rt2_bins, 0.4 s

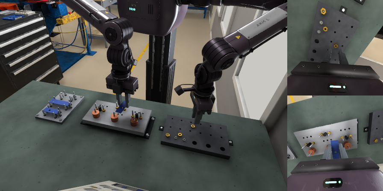R 393 65 115, 0 0 -100, -12 99 0, 24. L 298 337 77, 0 0 -100, -86 -50 0, 24. Base. Camera 824 395 571, -69 -38 -61, -49 87 0

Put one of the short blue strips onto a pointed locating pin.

0 127 159 126 127 129 148 254 128 128 128 128 128 128 200 128 128 128
